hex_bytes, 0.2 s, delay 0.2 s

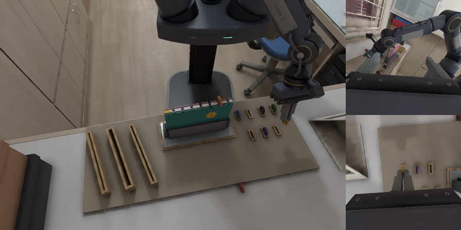R 340 587 340, 6 93 -37, -98 -1 -19, 4. L 474 346 577, -89 7 -45, -44 -31 84, 110. Camera 684, -4 85 52, 100 4 0

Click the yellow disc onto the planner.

8A98CA6427FF7E0803FFF800800800800800800000
